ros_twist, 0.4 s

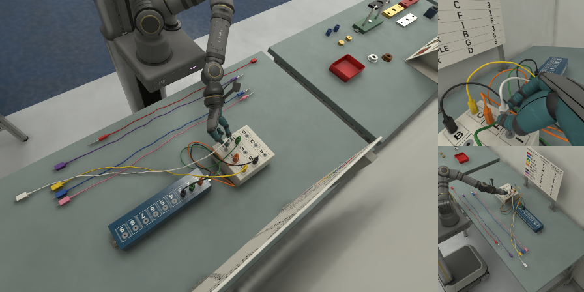R 573 -35 122, 77 19 -61, 25 -97 2, 1, tips 13 30 104, 14 50 105, 6 38 53. Base. Camera 804 -329 747, -33 36 -87, 62 78 10

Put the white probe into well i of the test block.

twist: {linear: {x: -0.001, y: -0.001, z: -0.038}, angular: {x: 0.00, y: 0.00, z: 0.00}}
gripper: {position: 0.000}
thumb: {thumb_x: 0.000, thumb_y: 0.000, thumb_z: 0.000}
index: {index_x: 0.000, index_y: 0.000, index_z: 0.000}
middle: {middle_x: 0.000, middle_y: 0.000, middle_z: -0.003}
cmd_vel: {linear: {x: 0.000, y: 0.000}, angular: {z: 0.000}}
